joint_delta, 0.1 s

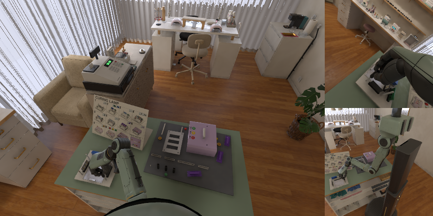R joints -14 11 87 40 -84 -68, 507 258 123, -3 9 -100, 11 99 9, 2, tips 20 45 148, 31 70 150, 8 63 149, -14 51 67. Torso joints 838. Base. Camera 110 -13 990, 69 -11 -72, -16 -99 0

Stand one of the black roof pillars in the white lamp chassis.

R500500501500500500498t502514495i497487495m500497499r500499500 B500500500
